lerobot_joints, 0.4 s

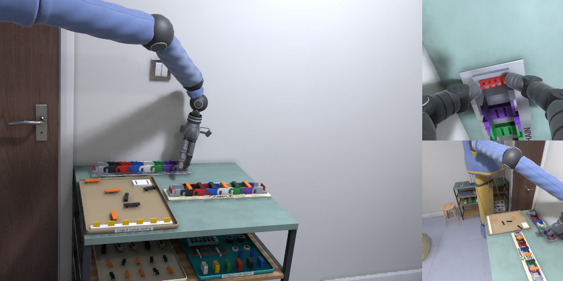R joints 83 22 -126 44 -57 30 -92, 966 -331 48, -8 14 -99, -84 -55 -1, 80, tips 0 -27 176, 15 26 179, -15 126 156. Torso joints 906. Base. Camera -618 -1372 717, 83 48 -29, 52 -85 10
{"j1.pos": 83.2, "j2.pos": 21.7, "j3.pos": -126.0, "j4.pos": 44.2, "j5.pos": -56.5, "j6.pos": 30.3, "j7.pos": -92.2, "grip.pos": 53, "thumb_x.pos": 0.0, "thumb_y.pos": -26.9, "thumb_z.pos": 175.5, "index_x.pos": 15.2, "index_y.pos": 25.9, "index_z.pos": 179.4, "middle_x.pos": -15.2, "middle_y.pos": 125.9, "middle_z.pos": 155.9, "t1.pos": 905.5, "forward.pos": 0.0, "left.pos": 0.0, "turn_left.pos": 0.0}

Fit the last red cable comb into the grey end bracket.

{"j1.pos": 82.5, "j2.pos": 20.5, "j3.pos": -124.4, "j4.pos": 42.9, "j5.pos": -60.0, "j6.pos": 26.7, "j7.pos": -93.7, "grip.pos": 43, "thumb_x.pos": 0.0, "thumb_y.pos": -16.1, "thumb_z.pos": 172.1, "index_x.pos": 15.2, "index_y.pos": 11.3, "index_z.pos": 175.0, "middle_x.pos": -15.2, "middle_y.pos": 128.0, "middle_z.pos": 153.7, "t1.pos": 903.1, "forward.pos": -0.1, "left.pos": -0.1, "turn_left.pos": 0.0}
